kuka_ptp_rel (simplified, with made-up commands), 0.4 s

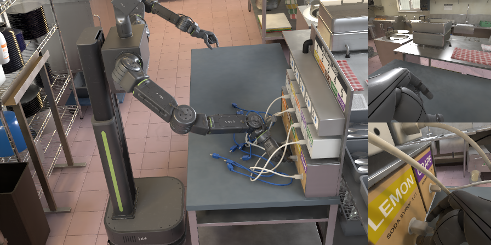R joints 53 35 -60 55 7 -57 149, 714 -402 56, 76 5 -65, -2 -99 -10, 15, tips 13 21 104, 12 60 105, 5 36 62, -9 34 55, -18 33 49. L joints 36 107 -53 135 37 -33 123, 446 355 228, 42 -50 -76, -77 -64 0, 17, tips 13 -19 104, 13 -60 105, 5 -37 62, -8 -34 56, -18 -33 50. Torso joints 723. Base. Camera 412 -1790 1178, -7 83 -55, 100 2 -9

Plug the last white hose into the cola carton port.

R: PTP_REL {A1 -3.31, A2 6.70, A3 4.75, A4 14.68, A5 10.49, A6 -4.81, A7 -1.21}
R: GRIP(14.1)
L: PTP_REL {A1 -0.05, A2 -0.08, A3 0.05, A4 -0.11, A5 0.08, A6 0.01, A7 -0.10}
